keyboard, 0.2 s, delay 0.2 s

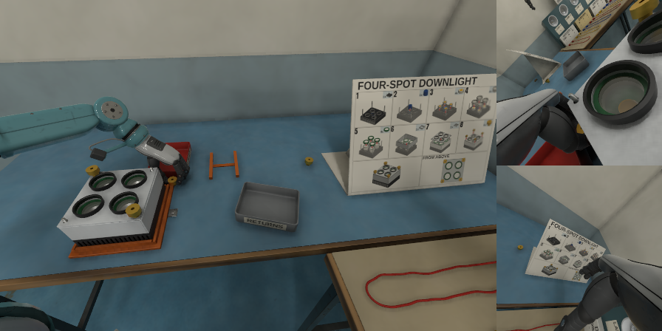R 350 106 198, 0 100 0, 47 0 88, 96, tips 15 -12 123, 21 106 124, 4 106 125. L -218 418 414, 0 100 1, -100 0 3, 20, tips 15 -29 125, 21 -65 126, 4 -63 125. Base. Camera 438, 0 66 75, 100 0 0

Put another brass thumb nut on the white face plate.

L> r31 s1 q2 x18 thumb 0 -1 0 index -1 1 0 middle 0 1 0
